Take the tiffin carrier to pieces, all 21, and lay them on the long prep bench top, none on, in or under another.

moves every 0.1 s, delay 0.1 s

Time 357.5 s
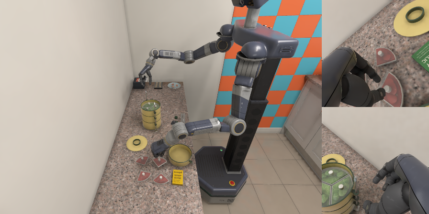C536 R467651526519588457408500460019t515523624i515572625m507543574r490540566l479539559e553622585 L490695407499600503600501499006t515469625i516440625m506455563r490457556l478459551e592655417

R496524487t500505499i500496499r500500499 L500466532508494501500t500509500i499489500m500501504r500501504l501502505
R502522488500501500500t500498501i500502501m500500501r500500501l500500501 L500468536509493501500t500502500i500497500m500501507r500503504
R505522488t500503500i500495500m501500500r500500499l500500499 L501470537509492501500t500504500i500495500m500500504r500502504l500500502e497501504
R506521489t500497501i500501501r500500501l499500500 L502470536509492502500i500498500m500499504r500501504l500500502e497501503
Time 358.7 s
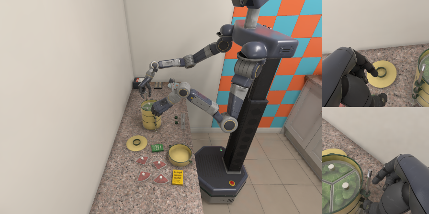C536 R467668517518588456408500461019t515523624i516571626m506543574r490540566l479539560e554628580 L490656457484590540594501535021t515478625i515428626m507456574r490459566l479461559e584655424

L497504531505496501500
L496517523
L496522516
L496522512e504501503
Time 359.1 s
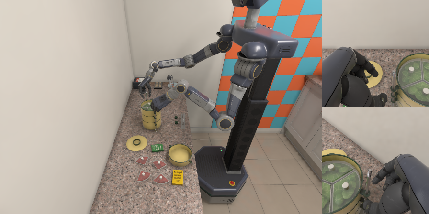C536 R467668517518588456408500461019t515523624i516571626m506543574r490540566l479539560e554628580 L488661468482588543592500538020t515478625i515429626m507456574r490459566l479461559e584656428

L497519510e503501501
L497515508e501501502
L499508505e500500501
hold
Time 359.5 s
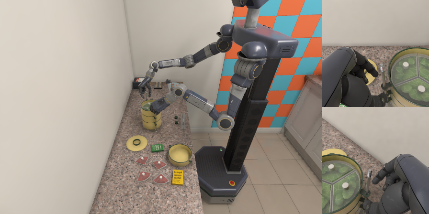C536 R467668517518588456408500461019t515523624i516571626m506543574r490540566l479539560e554628580 L486668472482588543592500538020t515478625i515429626m507456574r490459566l479461559e585657429

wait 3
L501500500
R501499501
hold
hold
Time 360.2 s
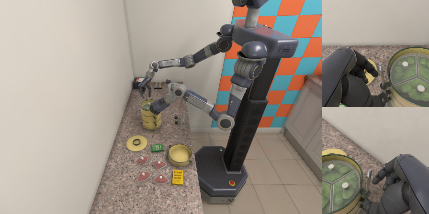C536 R467668517518588456408500461019t515523624i516571626m506543574r490540566l479539560e554628580 L486668472482588543592500538020t515478625i515429626m507456574r490459566l479461559e585657429

hold
R502502497t500501500i499499500 L500504502t500498500i499502500
R502506495 L499508504t500499500i500501500
R502509494t500506499i500494499l500500499 L498510505500499501500t500494499i500506499m500500499r500500499
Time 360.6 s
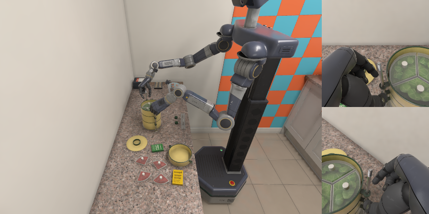C536 R468670516518588456408500461018t515523624i515570626m506543574r490540566l479539560e554629579 L486670473482588543592500538019t515477625i515430626m507456574r490459566l479461559e585657429

R502509495t500503500i500497500 L498509504t500497500i500503500m499500500r500501500
R502509495500500501500t500505499i500494499 L498509504t500496499i500505499r500500499
R503508494t500500501i499500500 L499508504t500501500i499500500r500500501
R503505496t500499500l500500501 L500505503t500501500
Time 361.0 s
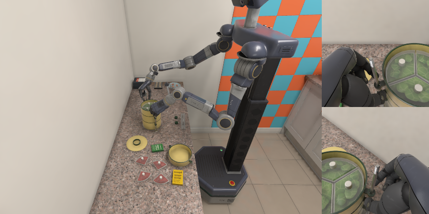C536 R468674514518588456408499461012t515528624i515566625m506543574r490540566l479539559e554631577 L485674475481588543592500539013t515473624i515434625m506456574r490460566l479461559e586657430

Ri500502500 Li500499500
R501499500
hold
Rt500503500i500497500 Lt500497500i500502500r500500499
Rt500504499i500496499l501500499 Lt500496499i500504499
R502499499t500502500i500498500 L500498500t500498500i500502500
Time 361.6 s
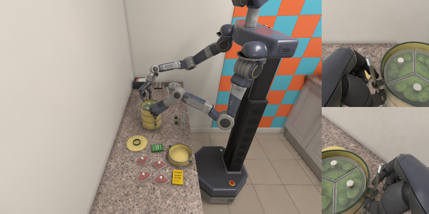C536 R468674513518588456408499461012t515527624i515566625m506543574r490540566l478539560e555631577 L485675475481588543592500539013t515473624i515434625m506456574r490460566l479461559e586657430

Rt500503500i500496500 Lt500497500i500503500
Rt500502501i500498501
Rt500503500i500496500 Lt500497500i500503500
Rt500504500i500495500 Lt500497500i500504500
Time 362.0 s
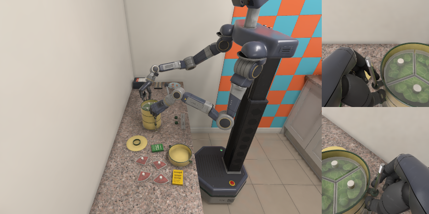C536 R468674513518588456408499461007t515530624i516563626m506543574r490540566l479539559e555631577 L484674475481588543592500539008t515469624i516437625m506456574r490460566l479461559e585657430

Rt500504500i500494500 Lt500497500
Rt500504500 Lt500497500i500504500
Rt499500500i500498500 Lt500497500i500504500
Rt500505499i501494498 Lt500497500i500502500
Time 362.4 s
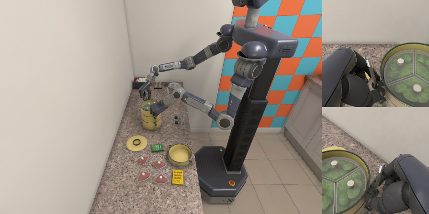C536 R468674513518588456408499461002t515533625i516559626m506543574r490540566l479539559e555631577 L484674475481588543592500539003t515466624i516440625m506456574r490460566l479461559e585657430

Rt501509497i502490496m501500497r500500497l500500497 Lt500498499i500503499
Lt500493498i501507497m501500497r500500498l500500498
Rt501511497i502490497m500500497r500500497 Lt500492497i501509497r500500497
Ri501490497m500500497r500500497l501501498 Lt500491497i501509497m500500497r500500497l501500497
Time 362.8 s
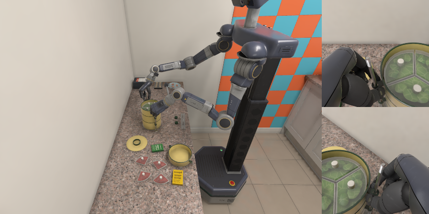C536 R468674513518588456408499461001t516535624i517557625m507543571r490540563l479539556e555631577 L484674475481588543592500539001t516465624i516442625m506456572r490460564l479461558e585657430

Rt500511497i501489497m500500497l501501498 Lt500491497m500500497r500500497
Ri501489496m500500497r500500497l500501498 Lm500500497r500500497l501499498
Ri502488496m500500497r500500497l500500498 Li501510497m500500497r500500497l500500498
Rt500513496i502487495m500500497l500500498 Lt500489497i502511496m500500497r500500497l500500498
R501498501t501516495i503485494m500500497r500501498l500501498 L502498499t501487496i503514495m500500497l500500498
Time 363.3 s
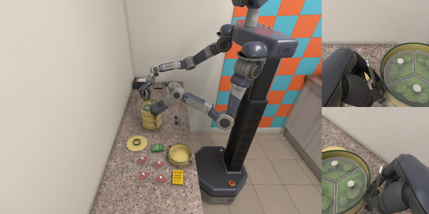C536 R468674513518588456408499461000t516535624i516557626m507544567r490540559l479540554e555631577 L484674475481588543592500539001t516465624i516442625m506456568r490460560l479460555e585657430

R501495501t501517494i503483493m500500497 L502495499t501485495i503515494m500500497r500499497l500499498
R501491500m500501498r500501498l500501499 L501491499m500500497l500499498
R501488500m500501498r499501499l500501499 L501488499t500484495i501515494m500500497
R501488501 L502488498m500499498r500499499l500499499
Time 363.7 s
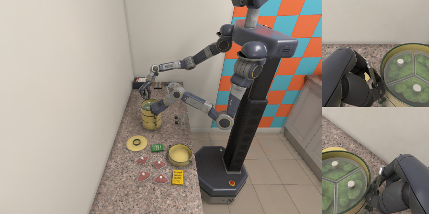C536 R468673513518588456408499461000t516535624i516556625m507544564r490541557l479541552e554630578 L484672475481588543592500539000t516464624i517443625m506456565r490459557l479460552e584657430

R501488501 L502489498
R501489502r500501499 L501490498
R501492502 L501493498i503515494r499499499l500499499
L501496498
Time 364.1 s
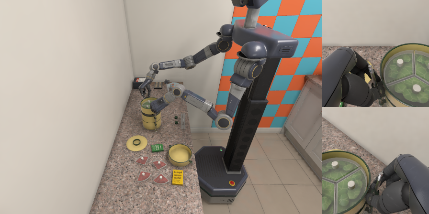C536 R468669513518588456408499461000t516535624i516556625m507545563r490542556l478542551e554629578 L484669475481588543592500539000t516464624i516443625m507455563r490458557l478459551e583656429

hold
hold
R501491501e496494503 L502492499
R501484501 L502485499
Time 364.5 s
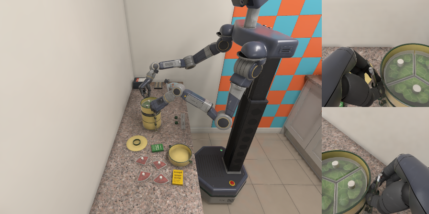C536 R469668513518588456408500461000t516536624i516556625m507545563r490542556l478542551e554629579 L484668475481588543592500539000t516464624i517443625m506455563r490458556l478458551e582656429

R501480502 L501482499
R501480501 L501481499
R501480501 L501481498
R501481501 L501481498
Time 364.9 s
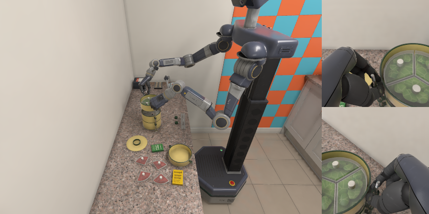C536 R469661513518588457408499461000t516536624i516556625m507545563r490542556l478542551e553626581 L484661475481588543592500539000t516463624i517443625m506455563r490458556l478458551e578654428

R501481501 L501481498e487493493
R500481502 L501481498
R500481502 L502481498
R501481501 L503480499
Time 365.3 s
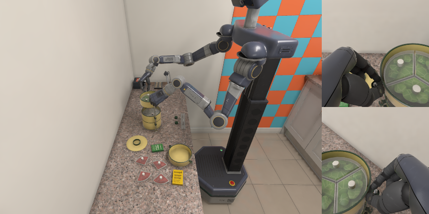C536 R469654513518588456408499461000t516536624i516556625m507545563r490542556l478542551e551624582 L484654475481588543592500539000t516463624i517443625m506455563r490458556l478458551e573652426

R501481501 L502481498
R500481502 L501481497
R500480502e494487502 L501481498t501485494r500499500
R500479501 L502481498
